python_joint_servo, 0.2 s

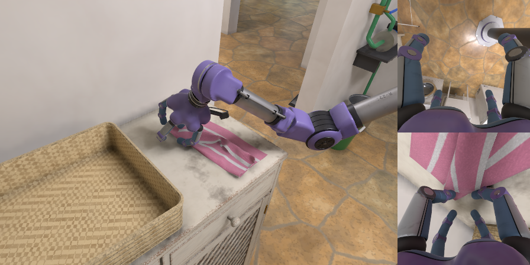R joints 44 13 79 34 -125 -6, 752 -470 1035, 33 -38 -87, 78 63 2, 60, tips 0 -40 179, 39 0 178, 0 40 179, -40 0 179. L joints 24 138 127 -70 103 -98, 328 363 1309, 0 0 -100, 0 -100 0, 195, tips 0 110 179, 110 0 179, 0 -110 179, -110 0 179. Camera 851 246 1632, -19 -74 -64, -98 22 4
right.servo_j([0.761, 0.234, 1.381, 0.594, -2.184, -0.104])
right.gripper.move(0.060)
right.move_thumb(0.000, -0.040, 0.179)
right.move_index(0.039, 0.000, 0.178)
right.move_middle(0.000, 0.040, 0.179)
right.move_ring(-0.040, 0.000, 0.179)
left.servo_j([0.421, 2.413, 2.221, -1.214, 1.791, -1.713])
left.gripper.move(0.195)
left.move_thumb(0.000, 0.110, 0.179)
left.move_index(0.110, 0.000, 0.179)
left.move_middle(0.000, -0.110, 0.179)
left.move_ring(-0.110, 0.000, 0.179)

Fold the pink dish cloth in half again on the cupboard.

right.servo_j([0.747, 0.223, 1.402, 0.577, -2.155, -0.173])
right.move_index(0.041, 0.000, 0.179)
left.servo_j([0.421, 2.414, 2.221, -1.213, 1.791, -1.713])
